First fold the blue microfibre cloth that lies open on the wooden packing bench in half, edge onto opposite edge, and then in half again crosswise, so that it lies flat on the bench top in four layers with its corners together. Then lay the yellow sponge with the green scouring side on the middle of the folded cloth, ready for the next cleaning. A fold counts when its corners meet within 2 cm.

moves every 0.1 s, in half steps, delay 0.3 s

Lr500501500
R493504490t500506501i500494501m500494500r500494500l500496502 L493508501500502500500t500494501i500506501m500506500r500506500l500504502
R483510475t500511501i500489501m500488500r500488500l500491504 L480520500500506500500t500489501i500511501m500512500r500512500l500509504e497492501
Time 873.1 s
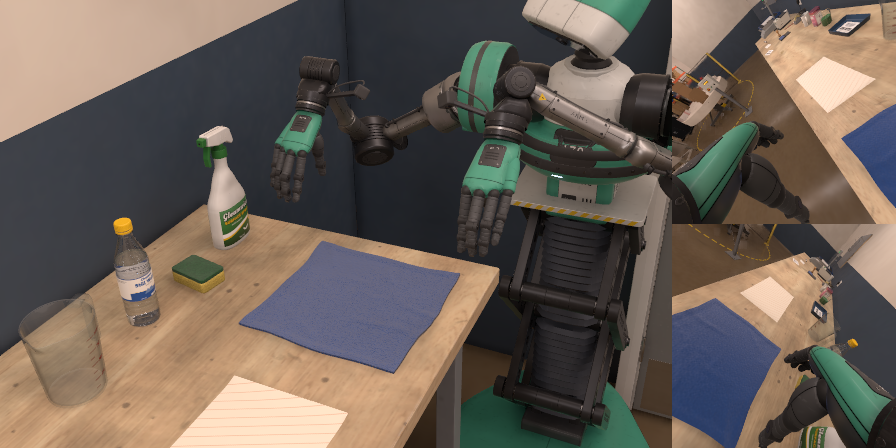C529 R480662586500600499453499412096t515488623i521606624m504606625r487607622l472604602e515675660 L550646506500600500548500588096t515512623i521394624m504394625r487393622l472396602e639635518

R469518453t500511501i500488501m500488500r500488500 L461536498501512503500t500488501i500512501m500512500r500512500e492496503
R459526432500502500500t500512500i500488500m500488500r500488500 L447550495500518504500t500487500i500512500m500512500r500512500e486510507
R449530419t500512500i500489500m500488500r500488500l501495503 L435562497500522504500t500488500i500511500m500512500r500512500l501506503
R445532415t500512500i500489500m500488500r500488500l501490503 L431566497500522504500t500488500i500511500m500512500r500512500l501510503
R443534414t500512500i500489500m500488500r500488500l501485503e472470452 L430566498500522504500t500488500i500511500m500512500r500512500l501515502
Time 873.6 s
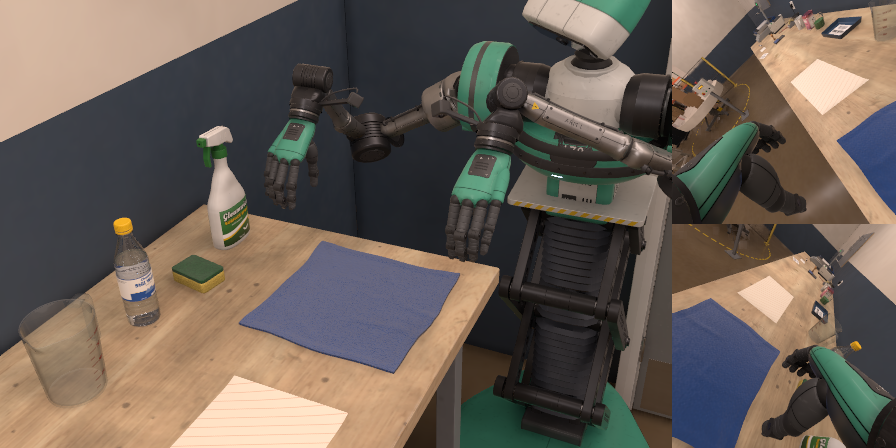C529 R475666577501600500452500412076t515501624i521591626m504593625r488593622l472596606e512670658 L543653506499600500554500584075t515498624i521408626m504407625r488407622l472404606e637635518

R444534412499502502500t500511500i500489500m500488500r500488500l500485501e479488431 L430566498500522504500t500489500i500511500m500512500r500512500l500514501
R444534412t500510500i500488500m500488500r500488500l500488500 L431568497499522506500t500490500i500512500m500512500r500512500l500511500e466514522
R446534411t500509500i500494500m500495500r500495500l500491500 L432568495499522506500t500491500i500506500m500505500r500505500l500505500e468494522
R452538418t500502500i500495500m500495500r500496500l500496500 L440566492500518504500t500498500i500505500m500505500r500504500l500504500e469486525
R459538431t500503500l500497500 L450558488498512504500t500497500l500504500e465488528
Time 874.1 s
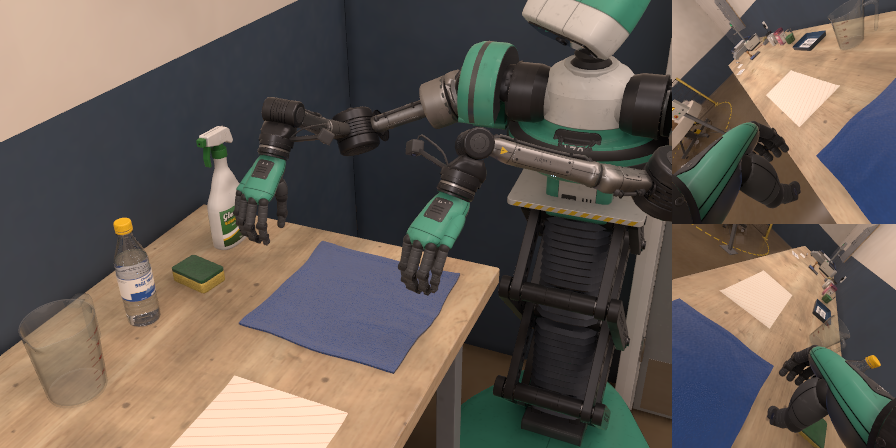C529 R460674556501600501451501413040t515519624i521573626m504573625r488573622l473577609e505663644 L525670506496600502570501572039t515481624i521427626m504427625r488427622l473423609e628641524

R473536450t500502499i500497499m500498499 L467546485t500498499i500504499e472492522
R484534468t501512498i500493499m500497499 L481536484t501489498i500507499m500503499e481500518
R492524483t500502500i500499500m500499500 L492522488t500498500i500501500m500501500e491504509
R499508493499502502500t500506499i500497499m500498500 Lt500501501i500498501m500499500
Rt499496501i500504500m500501500
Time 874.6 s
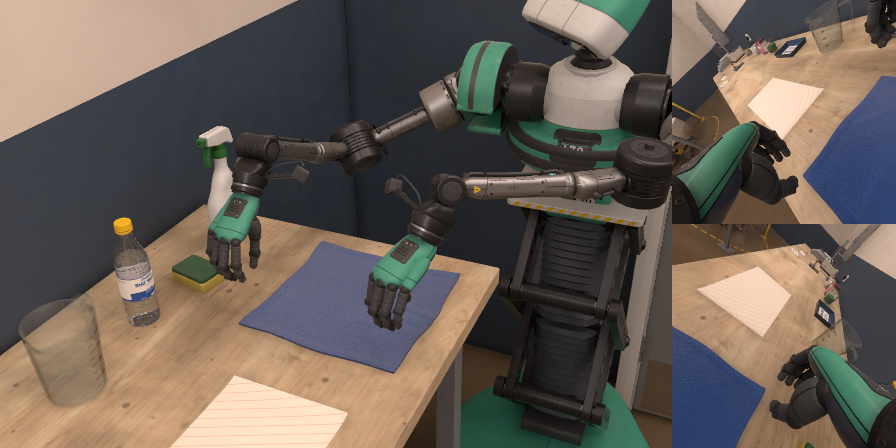C529 R450684540501600501451501413026t515526624i521566625m504568625r488569622l473571609e506665627 L514684503495600502576503565025t515473624i521434625m504432625r488431622l473429609e620639530

R502500501m500501500 Li500498500m500499500
Ri500503501
R501510498 L497512501
R503528493 L493532506
R506548487 L489552510502500501500
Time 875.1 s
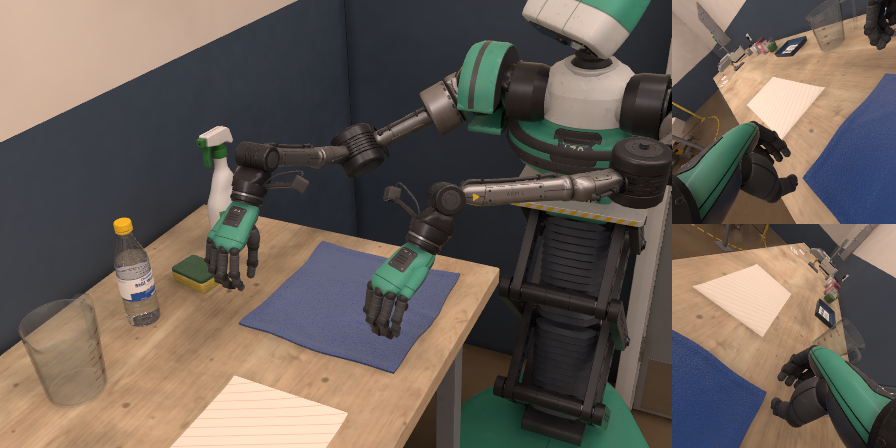C529 R450686540500600500450500413027t515526624i521568625m504568625r488569622l473571609e506665626 L514685502494600501576503565027t515474625i521432626m504431625r488431622l473429609e620639531

R507556485497500501500 L488562512
R505556489 L490560508
R504550495 L493554506
R503540499 L496544505
R500530500 L499534502
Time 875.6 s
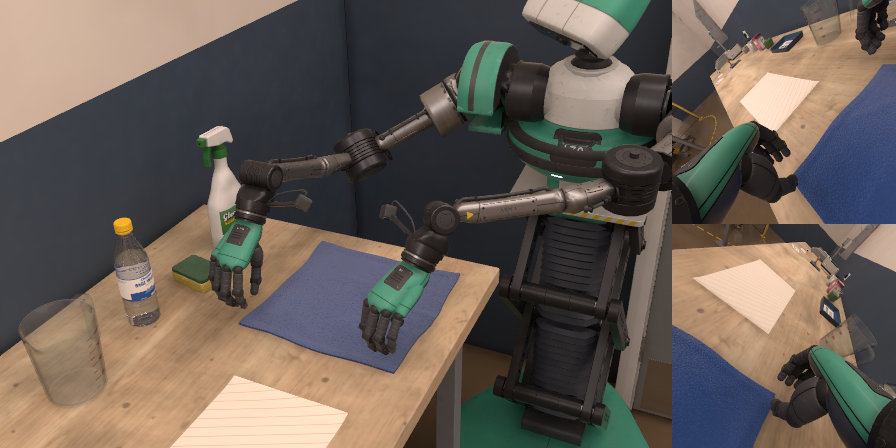C529 R451697537500600499450499413027t515526624i521568625m504568625r488569622l473571609e508669626 L511698504494600502576503565027t515474625i521432625m504431625r488431622l473429609e617645534

R500520500 L499522502
R500514500 L500514500
R502510501 L500510500
R500506500 L500508500
R500506500 L500506500
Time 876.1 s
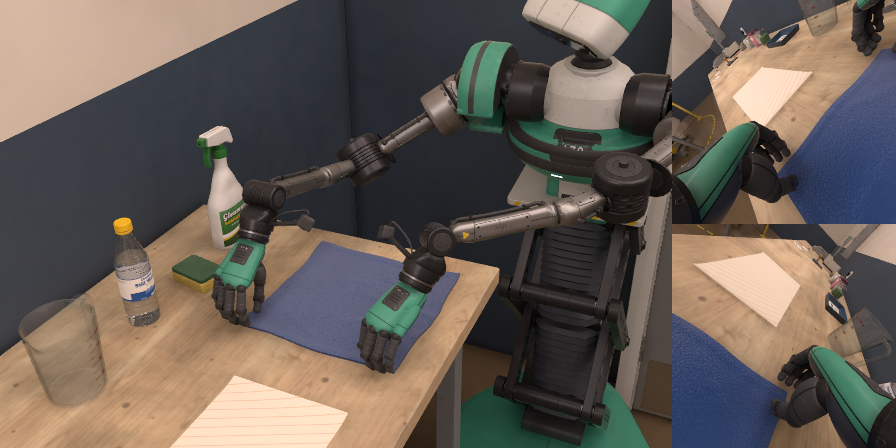C529 R451704537500600499450499413027t515526624i521568625m504568625r488569622l473571609e509672627 L510706505494600502576503565027t515474625i521432625m504431625r488431622l473429609e615649537

R501506498 L500506500
R500508500 L500508500
R500508500 L500508500500502500500t499501500
hold
hold
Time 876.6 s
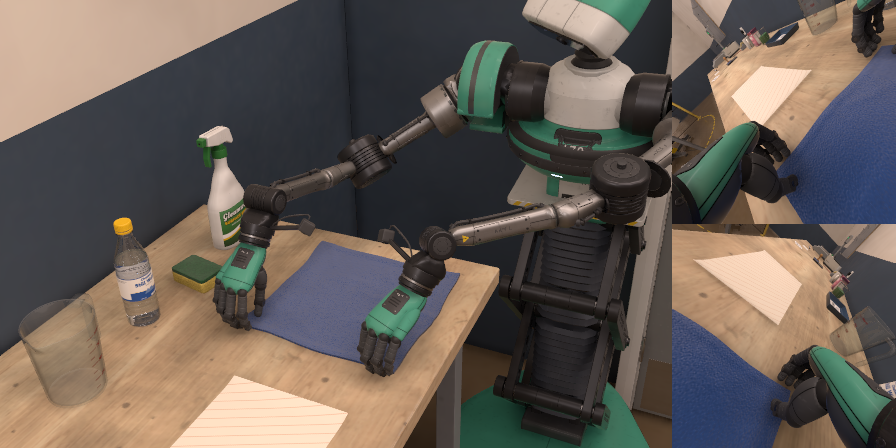C529 R451706537500600499450499413027t515526624i521568625m504568625r488569622l473571609e509672627 L510707505494600502576503565027t515474625i521432625m504431625r488431622l473429609e615650537

hold
R500506500t501499500
R500508500 Lt499502500
Rt501498500
R499508497
Rt501498501 Lt499503500
R500508500
hold
Lt499503501
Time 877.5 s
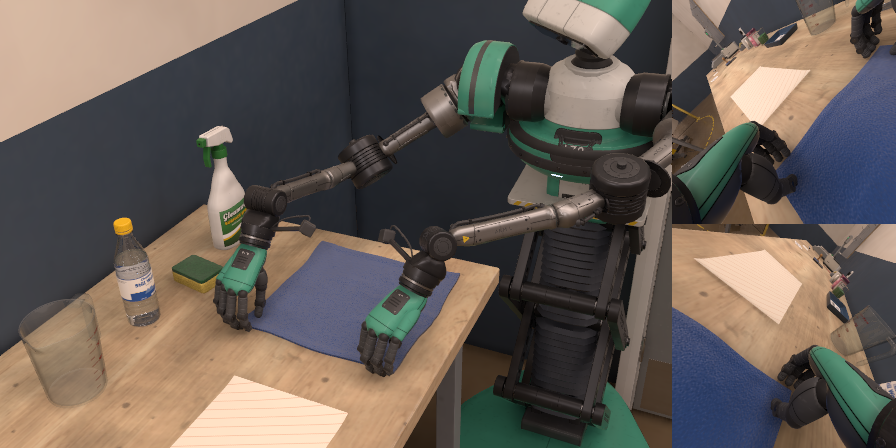C529 R451706536500600499450499413028t515525624i521568625m504568625r488569622l473571609e510673626 L510707505494600502576503564027t515474624i521432625m504431625r488431622l473429609e615650537

Ri500499500r500499500 Lt500499501i500502500m500501500r500505500l500505500
Rt500504500i500495500m500496500r500495500l500495500 Lt501493499i500505499m500502499r500506500l500506500
Ri500495500r500495500 L501508498t501487497i500508498m500504499r500506500l500506500
Rt500505500i500494500m500496500r500495500l500495500 Lt501484496i500509498m500505499r500504500l500504500
R499510497t501505500i500494500m500496500r500495500l500495500
Rt501505500i500494500m500496500r500495500l500495500 L496506498t500493498i500505499m500504499r500503500l500503500
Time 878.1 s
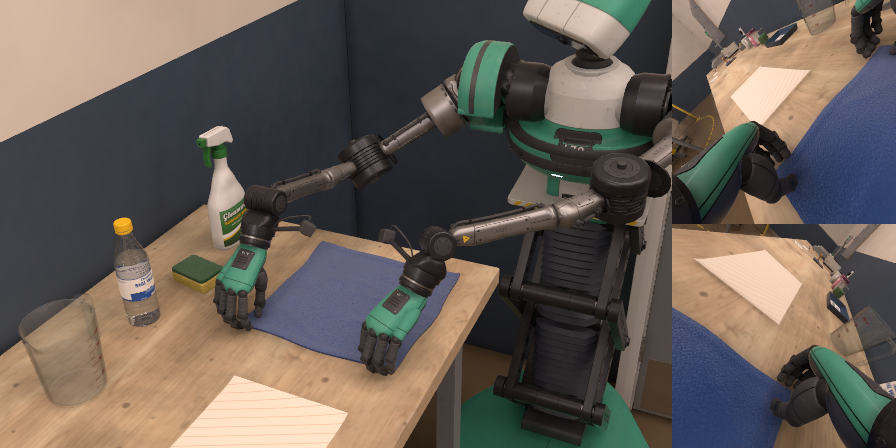C529 R452706537500600499450499413022t514527624i521564626m504565625r488565622l472567609e510673627 L511707505494600502576503564019t516469623i521436624m504433624r488436622l473434609e615650537

Rt501503500i500494500m500496501r500494500l500495500 L496506498t500495499i500504499m500504499r500503500l500503500
Rt501501500i500494500m500496501r500494500l500494500 L498508499i500504499r500503500l500503500
R498510499i500494500m500495500r500494500l500494500 Lt500495499i499504499m500503500
Ri500493499m500494499r500494500l500494500 L498508499t500495498i499505499m500503500r500502500l500502500
Ri500493499m500494500r500494500l500494500 Lm500503500
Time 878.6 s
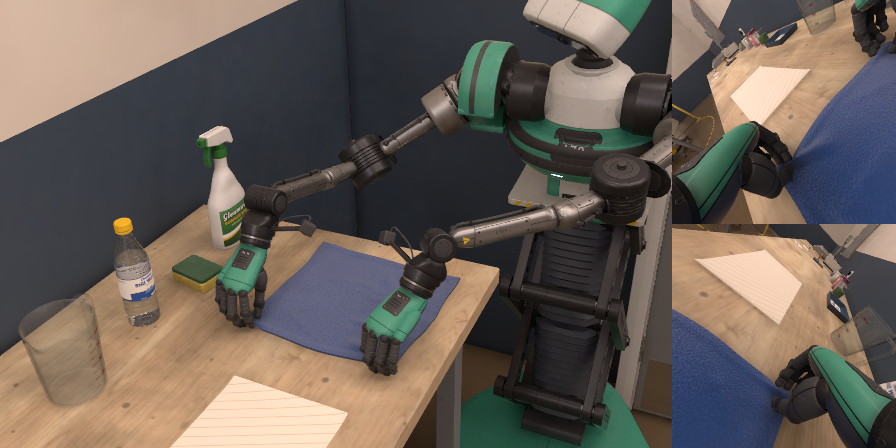C529 R452706537500600499450499413013t514529625i521556626m504559626r488557622l472560609e510673626 L511708505494600502576504564004t517459621i521442624m504439624r488441622l472439609e615650538

Ri500494499m500495500r500494500l500494500 Lt500494498i500506498m500503499r500502500l500502500
R498512499m500495500r500495500l501495500 Lm500503499
Rm500494499 Lt500493498
Rt501509498i500499499m500498499 L498510499
R500510500t501516496i499496498m500497498 L498510499
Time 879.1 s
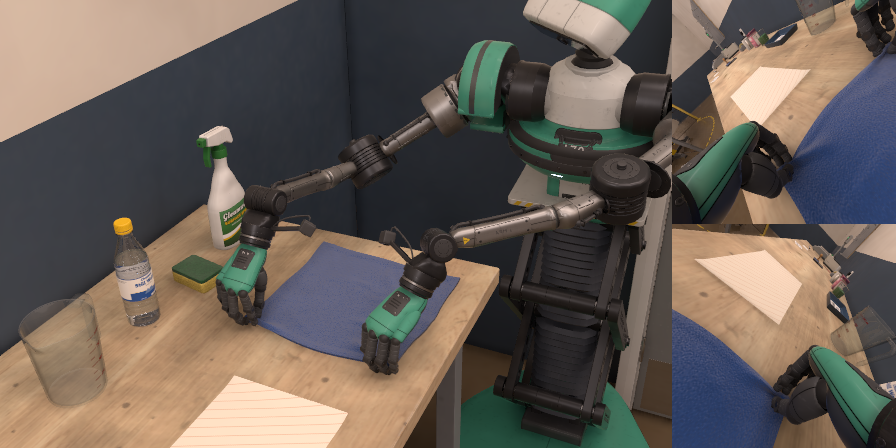C529 R451706537500600499450499413005t515529625i521547625m504551626r487548622l472550610e510673626 L510708505493600502576504564003t516459621i521442624m504440624r488444622l472442609e615650538

Rt502522494i499493497m500497498 Li500506499r500501500l500501500
Rt502521494i499492497 Lt500493498m500503500
hold
Rt502520494m501497499 Lt500492497i500507498m500504499r500501500l500501500
Lt500491497
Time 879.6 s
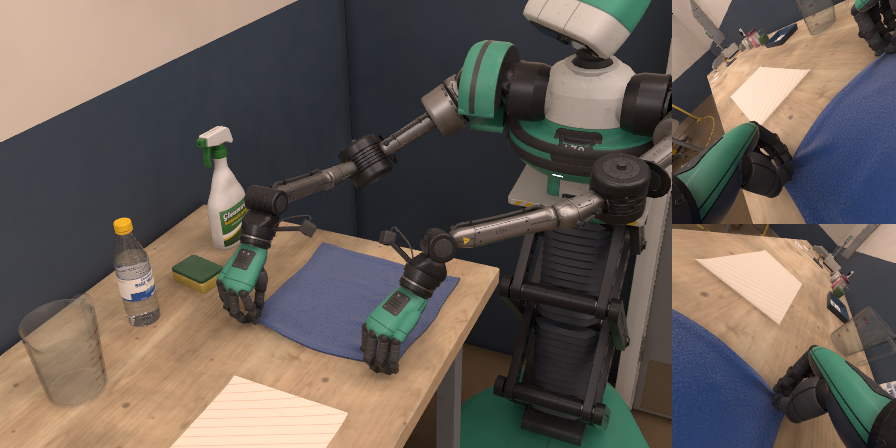C529 R452706537500600499450499413000t514533625i521546624m504548624r487547622l473549610e510673627 L510708505493600502576504564003t517459621i521442624m504441624r488445622l472443609e615650538

Li499507498r500501500l500501500
Rt502520493m500496498
Lm501504499r500501500
R498502499 L500502500i500508497l500501500
R499488502 L501488503
R503468508 L505470509t500490497
R510448520503500499500 L510448520500498500500t500490497r500501500
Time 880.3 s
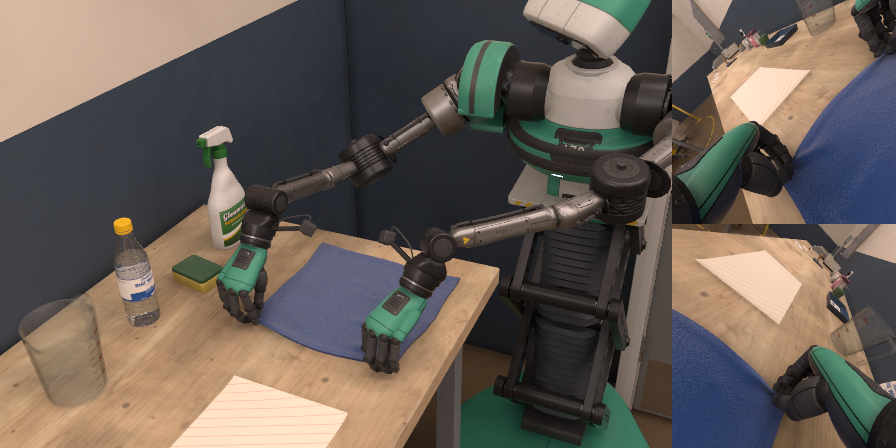C529 R452706537500600499450499413000t515534625i522547625m504548625r487547622l473549610e510673627 L510707505493600502576504564002t516459622i520443625m504442625r488446622l472444609e615650537

R516444527 L518442528m500503499
R518450528 L517450530t500490496i500509497m500504499l500501500
R512468521 L513468519501500498500r500501500
L505486509
Lt500489496i499510497
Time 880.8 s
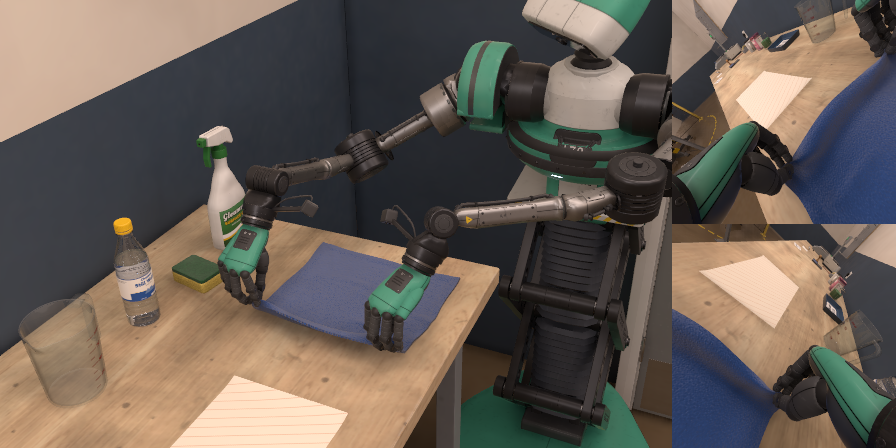C529 R454696541500600500450500413000t515534625i522547625m504548625r487547622l473549610e508670632 L513697510493600502576504565001t517459622i521442625m504443625r488447622l472445609e621646531

hold
Lm500504498l501501500
Lr500501500
hold
R506490511497498501500 L505492509497500501500
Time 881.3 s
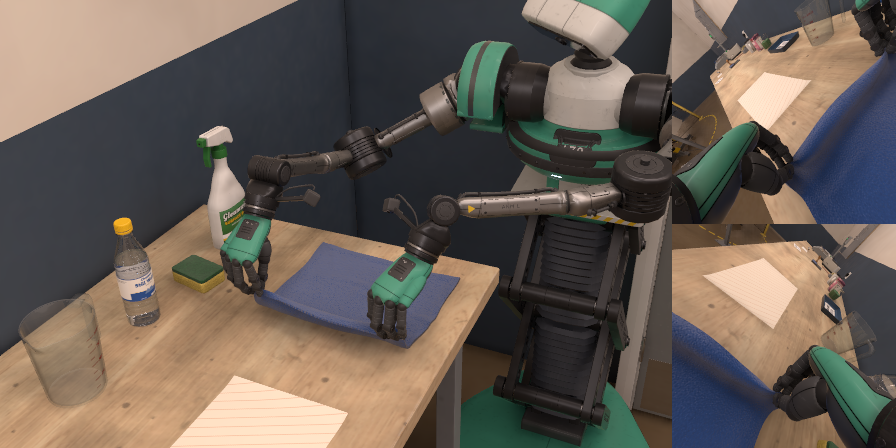C529 R455694542500600501450501413000t515534625i522547625m504548625r487547622l473549610e507670633 L514695511494600502576503565001t517459623i521443625m504444625r488448622l472446609e621645530

R516476527494498504500 L515476525494500504500
R528462548489500506500 L528462544490500507500e537480467
R540456567486502507500 L539454558490500508500e543476465
R546458576486500507500 L544458567490500508500e543478469
R549468576486498507500e529506599 L546468572490500508500e536484475
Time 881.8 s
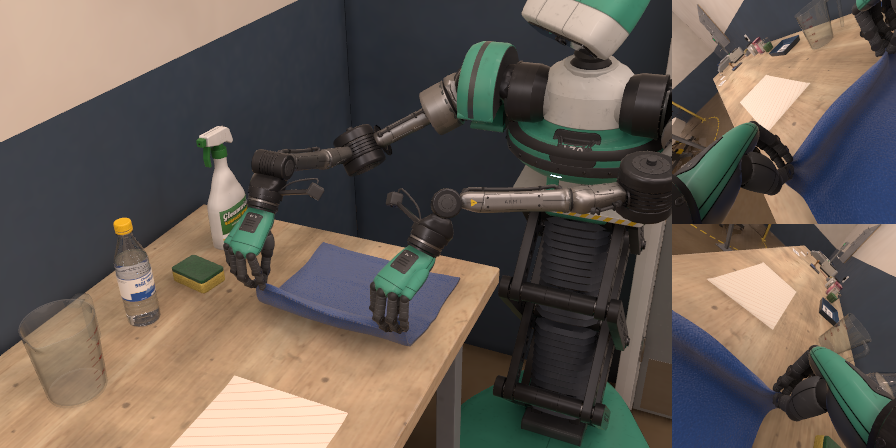C529 R457690547498600496451496413000t515534625i522548625m504548625r487547622l473549610e507669641 L516691515492600498576507565001t517459623i521443625m504444625r488449622l473447609e625643526

R551482575486498507500e551540581 L548482573490500508500e531490481
R552494579486500507500e572566569 L549494576490500508500e525498485
R549506584486500507500 L549506576489500510500e518504491
R548520586489500506500 L548520577487500509500e509510495
R547532584488500508500 L547532575488500508500e503516499
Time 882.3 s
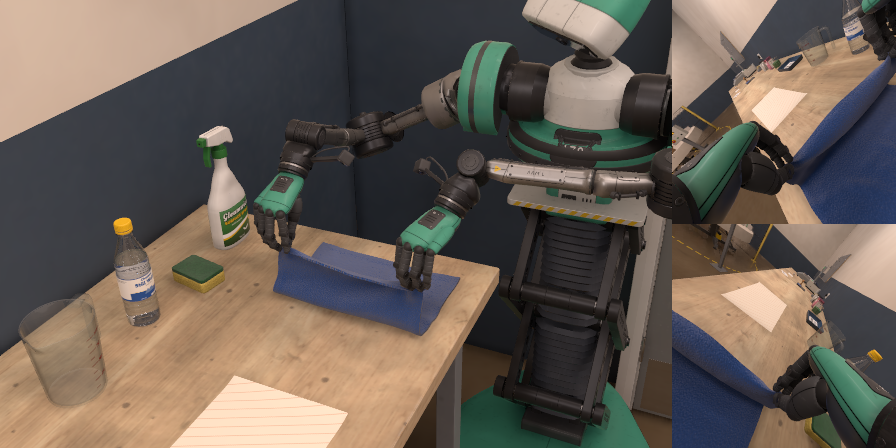C529 R470683565490598482452480414000t515535624i522548625m504548625r487547622l473549610e518675665 L528684533483598489574521564000t517459623i521443626m504444625r488449622l473447609e634640520

R545542578488502508500 L544542571490500508500e496524505
R542550570489502506500 L539548562490500507500e490526508
R537550559 L533548553e490524508
R527546546 L525544540e490522508
R518536533 L518534528
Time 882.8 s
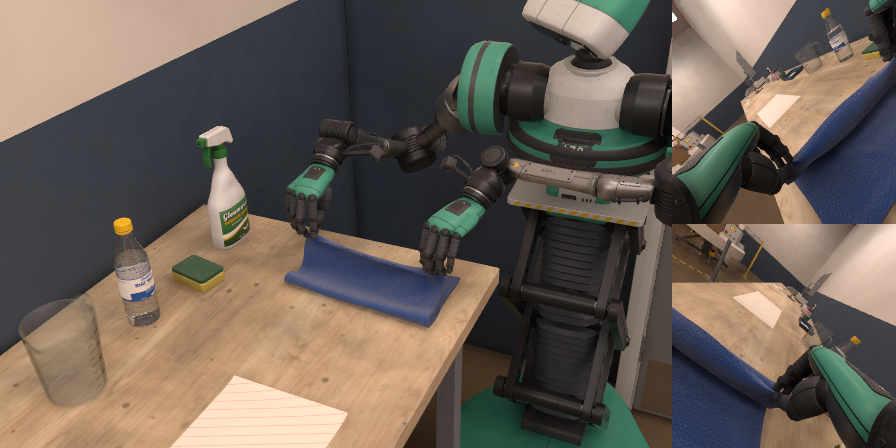C529 R482691585484594471454466418000t515535624i522548625m504548625r487547622l473549610e547691678 L539692551474594479572534561000t517459623i521443626m504444625r488449622l473447609e635644520

R510524520 L511522518
hold
hold
hold
hold
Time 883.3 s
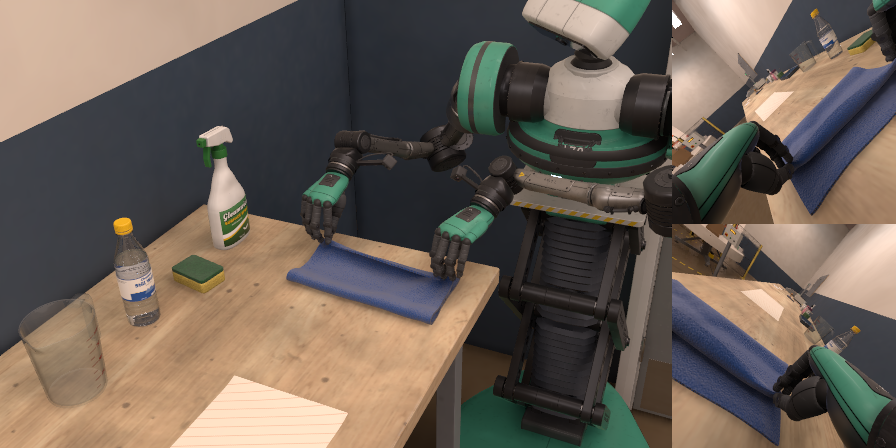C529 R486699593483594470454466418000t515535624i522548625m504548625r487547622l473549610e560692682 L544699557474594478572534561000t517459623i521443626m504444625r488449622l473447609e633648522

R503506508 L501506503
R508514517 L501512507499498502500
R507516519 L500516509
R506512516499500502500 L500512509
Rt502513496i499496498m500501499r500505500l499504500 L499506506t500494498i499506498m500501499r500497500l499497500
R501502503t501503498i499508500m500510500r500512500l498513501 Lt499504500i499499499m500496500r500491500l500494500
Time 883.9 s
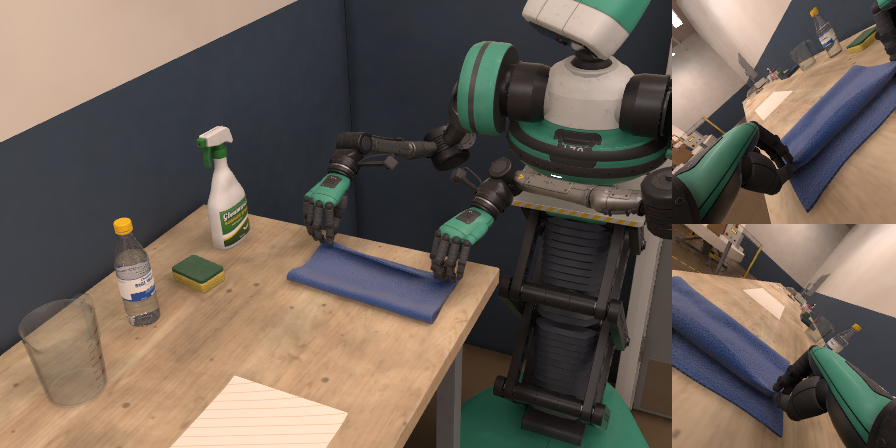C529 R487701595483594470454466418000t515535624i522548625m504548625r487547622l473549610e563692683 L544702558474594478571534561000t517459622i521443626m504444625r488449622l473447609e632650522

R500500500t500495500i500513501m500513500r500516500l498516500 Lt498511502i500494500m500492501r500492499l500491500
Rt500493501i499515500m500514501l500513500 Lt498512502i500493500r500491500l500493500
Rt500492501i499512500r500508500l501506499 Lr500493500l500492500
Rt500497500i499505499m500504500l501503499
Ri500501500
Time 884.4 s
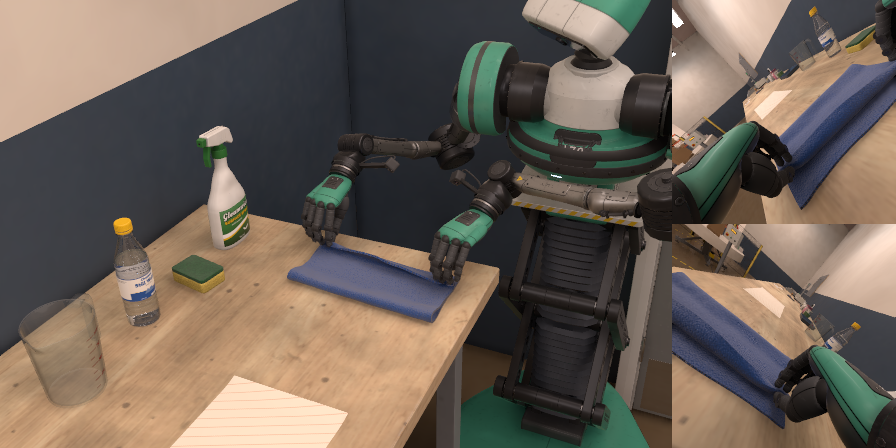C529 R488702596483594470454466418013t515532624i521560626m504561625r487562622l471564610e565692684 L544702559474594478571534561015t515467624i521438625m504437626r488440621l473438609e632650523

Ri500499500
hold
Ri500499500
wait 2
R504504506510500493500t500496500i500504500m500504500r500504500l500504500 L504504506509502491500t500504500i500496500m500496500r500496500l500496500
R508508512519500487500 L507508514515502483500
R512508521522500486500 L511508523517500482500i500497500e497500503
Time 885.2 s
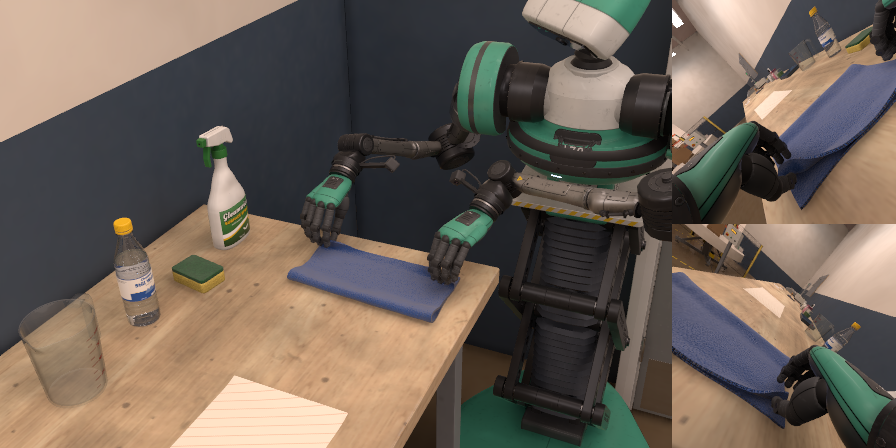C529 R488702596483594470454466418020t515529624i521564625m504565625r487565622l472567609e565692684 L544702559474594478571534561020t515471624i521435626m504436626r488435621l473433609e632650523

R517504530520500490500 L516506532515500483500
R521492536519500491500 L521494536514500484500
R520478533518500491500 L521480536513500486500
R513456524515500492500 L513456524510500487500
R505436509512502492500 L504436511510500489500
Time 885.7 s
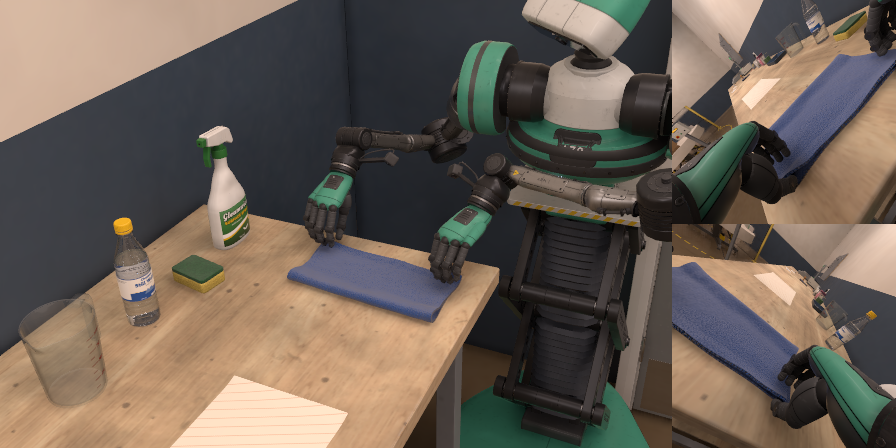C529 R492703602493599486451484414028t515525624i521568625m504569625r487569622l472571609e561688687 L548704566488599490575516564028t514475624i521432626m504432626r488431621l473429609e631651524

R491424487510514493500 L492420488506500492500e498462495
R481424469506526496500 L483414466
R482450467503536497500 L479426435500498500500
R486478474503538499500 L483446413499496502500
R490494480500540500500 L492456399498494504500
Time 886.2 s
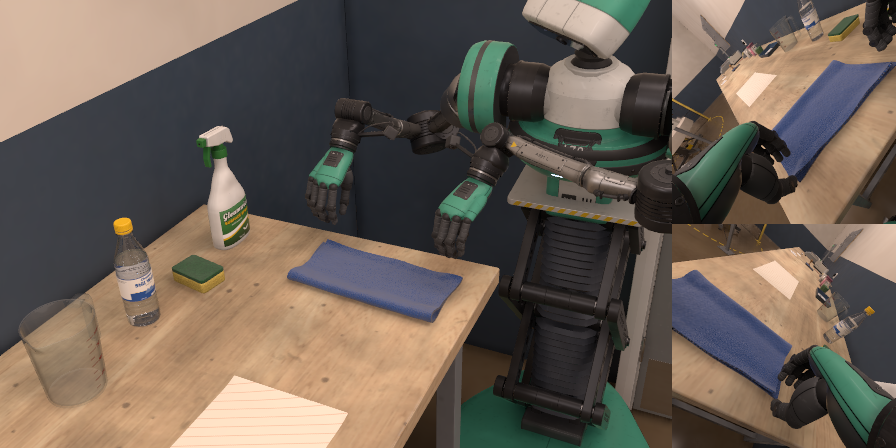C529 R492688603498600496443496418028t515525624i521568625m504569625r487569622l472571609e546682687 L548687566496600496576505565028t514475624i521432626m504432626r488431621l473429609e630645523

R490498480500540500500 L499458398497492503500e542478475
R490498480500540500500 L513466400497492501500e552480473
R487498481500540500500 L529472403497494501500
R487498481500540500500 L550482406498494504500
R490498480501540498500 L565488413498492504500
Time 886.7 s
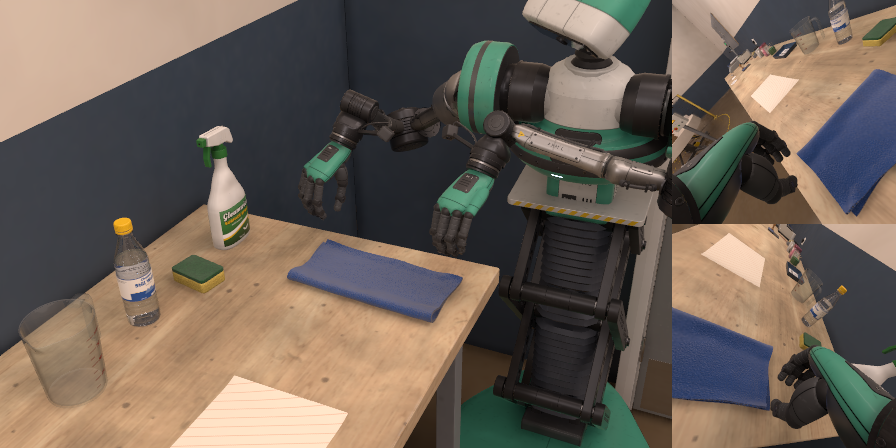C529 R489685597498600498418497443028t515525624i521568625m504569625r487569622l472571609e535678683 L546676542495600495573508568028t514475624i521432626m504432626r488431621l473429609e640639517

R491498481501540498500e449464476 L574494417497492501500
R489498482500540500500 L574496422497494501500e593498486
R487498481500540500500 L576496423497494501500e595498491
R490498480501540498500 L576494423497492501500e594500497
R490498480501540498500 L576496421497492501500e591502503
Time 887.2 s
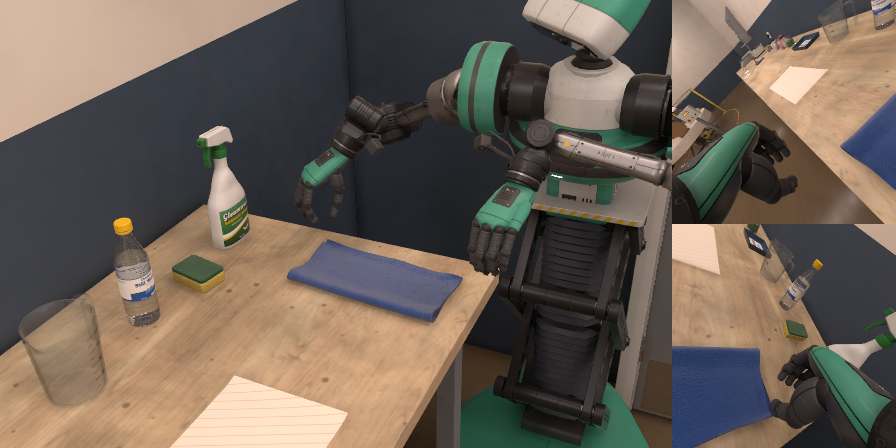C529 R485685593499600499403499475028t515525624i521568625m504569625r487569622l472571609e523671677 L562673519493599493568510572028t514475624i521432626m504432626r488431621l473429609e662640511

R490496480501538498500 L576496423499494502500e591500509
R489498482501538498500 L574498426499494502500
R488496483500536500500e460412473 L568496430497494501500
R491498487500528500500e469408477 L554498446497494501500
R495498491500520500500 L538498460
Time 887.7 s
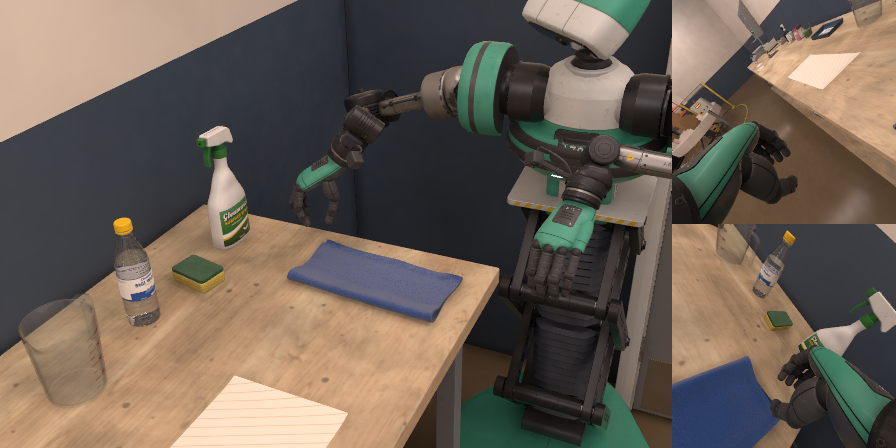C529 R483684587500600499400500510028t515525624i521568625m504569625r487569622l472571609e511657669 L581672499491599490564513576028t514475624i521432626m504432626r488431621l473429609e685640512

R497498497 L520498481
R498500499500504500500 L508498493
hold
hold
R501502498
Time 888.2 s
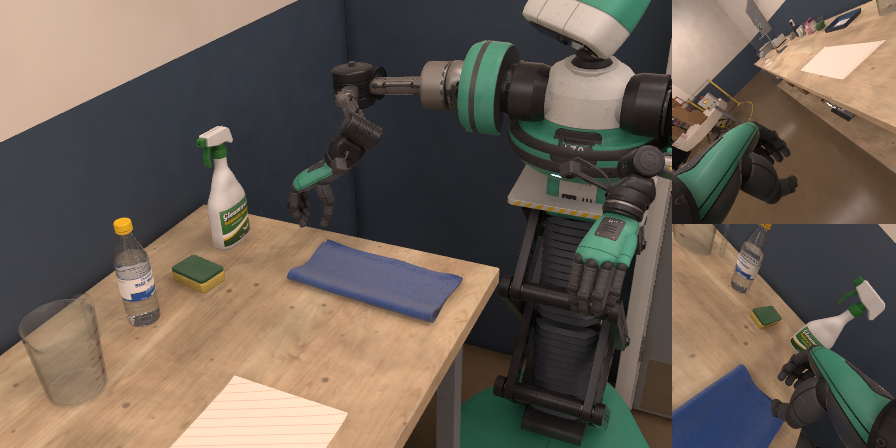C529 R481684586500600500403500526028t515525624i521568625m504569625r487569622l472571609e506642665 L589672490491599489562514578028t514475624i521432626m504432626r488431621l473429609e694640514

R505518498
R508540497500502500500
R511556496500504500500
R511562496500504500500
R508558497500504500500
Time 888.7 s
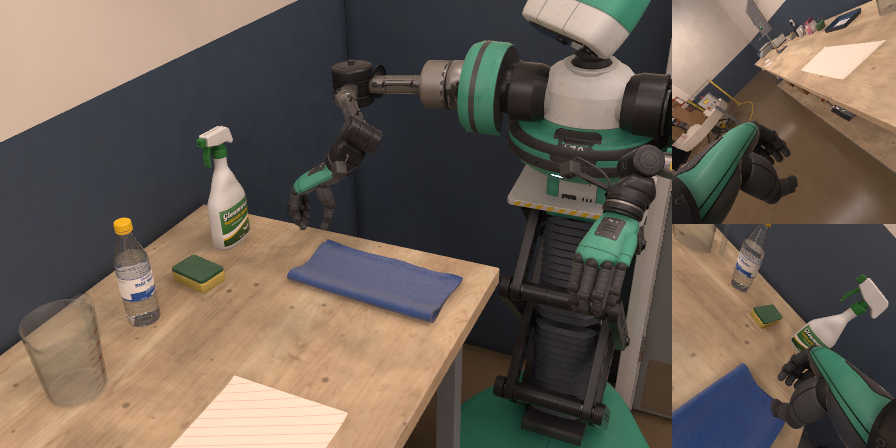C529 R482688585500600500403500526028t515525624i521568625m504569625r487569622l472571609e506640664 L589671490491599489562514578028t514475624i521432626m504432626r488431621l473429609e694640514

R505550498
R503536499500502500500
R502528501
R500520500
R500512500
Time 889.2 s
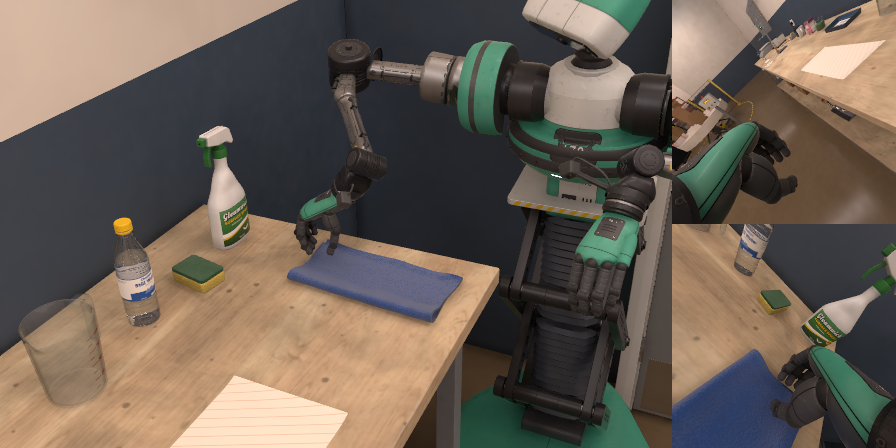C529 R483702584500600500404500529028t515525624i521568625m504569625r487569622l472571609e504628659 L589671490491599489562514578028t514475624i521432626m504432626r488431621l473429609e694640514

R500508500
R500508500
R500508500
R500508500
R500508500
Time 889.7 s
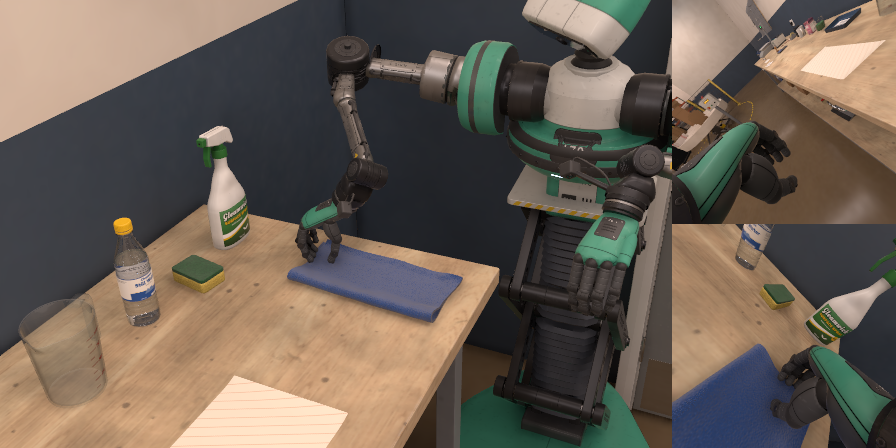C529 R483706584500600500404500529028t515525624i521568625m504569625r487569622l472571609e503626657 L589671490491599489562514578028t514475624i521432626m504432626r488431621l473429609e694640514

Rm500500501
L498500499
Rt501500501i501500501
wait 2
Rt501503500i500497500m500497500r500496500l501497500
Rt501506500i500493500m500495500r500494500l501495500
Rm500495500r500494500
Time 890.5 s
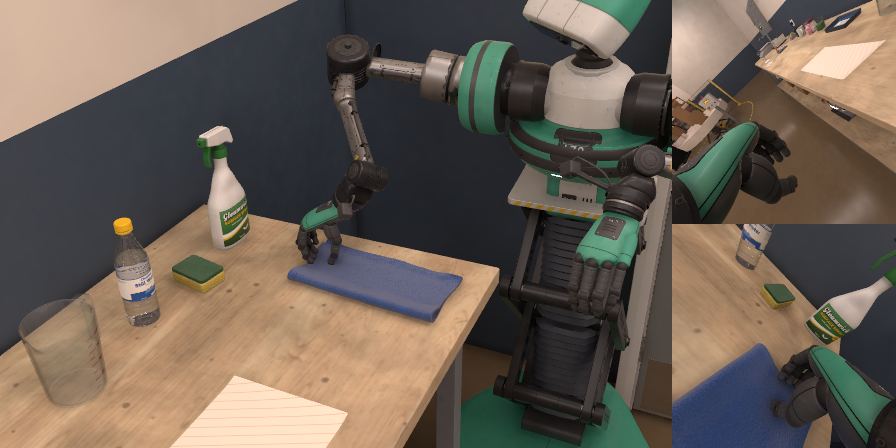C529 R483706584499600500404500529027t514526625i521568626m504568625r487569622l472571609e503626656 L589671490491599489562514578028t514475624i521432626m504432626r488431621l473429609e694640514

Rt500506500i500493500m500495500r500494500l500496500
Rt500507499i500493499m500495500r500494500l500496500
Rt500507499i500493499m500495500r500494500l500496500
Rt500507499i500493499m500495500r500494499l500496500
Rm500495500r500494499l500496500
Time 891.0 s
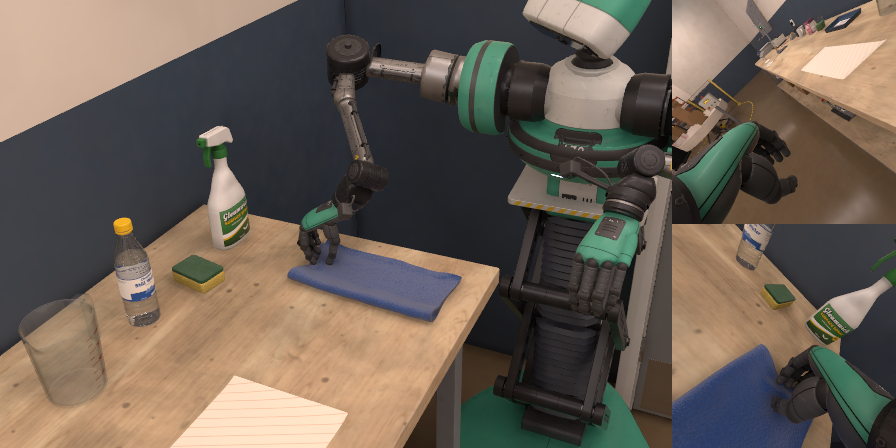C529 R483706584499600500404500529015t515531625i521560626m504561625r487561622l473564609e503626656 L589671490491599489562514578028t514475624i521432626m504432626r488431621l473429609e694640514

Rt501504500i500495500m500495500r500494500l500496500
Rt501501500i500495500m500495500r500495500l500496500
Ri500494499m500494499r500495500l500496500
Ri500493498m500494499r500495500l500496500
Rt500502499m500494499l500496500
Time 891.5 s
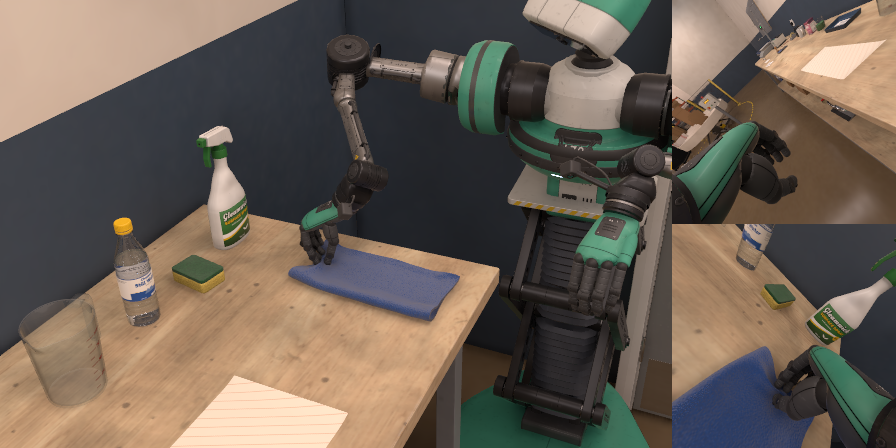C529 R483706584499600500404500529006t515533625i521553626m504555626r487552622l472558609e503626656 L589671490491599489562514578028t514475624i521432626m504432626r488431621l473429609e694640514

Ri500499499m500494499l500496500
Rt500509498i499497499m500498499l500495500
Rt501516496i499494498m501497498
Rt502522493i499490496m501496497
Rt502522493m501495497
